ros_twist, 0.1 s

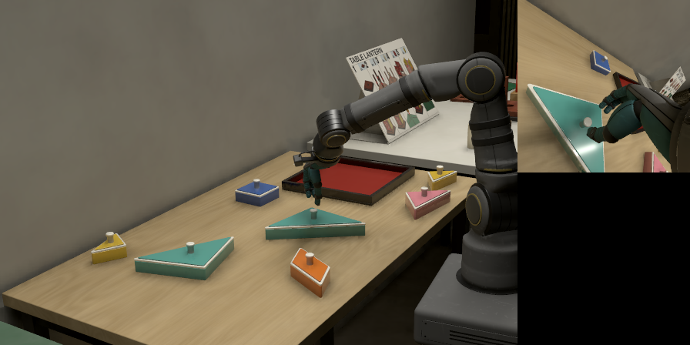R 471 -28 884, 0 -1 -100, 65 -76 1, 39, tips 13 14 104, 18 65 105, 3 65 105. Base. Camera -189 1501 1497, 44 -84 -31, -89 -45 -4

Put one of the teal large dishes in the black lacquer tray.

twist: {linear: {x: -0.001, y: 0.003, z: -0.011}, angular: {x: 0.00, y: 0.00, z: 0.00}}
gripper: {position: 0.039}
thumb: {thumb_x: 0.000, thumb_y: 0.000, thumb_z: 0.000}
index: {index_x: 0.000, index_y: 0.000, index_z: 0.000}
middle: {middle_x: 0.000, middle_y: 0.000, middle_z: 0.000}
cmd_vel: {linear: {x: 0.000, y: 0.000}, angular: {z: 0.00}}
